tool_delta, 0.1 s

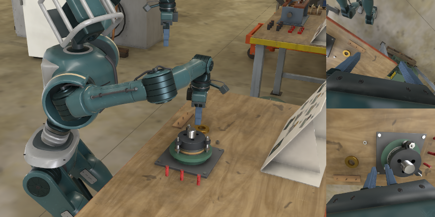R 139 704 1362, -1 100 0, -16 0 -99, 24. L 24 527 1747, 0 100 0, 4 0 100, 110. Base. Camera 822, 1 44 90, 100 -2 0

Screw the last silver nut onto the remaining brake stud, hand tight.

R525487515499501448500 L500500500
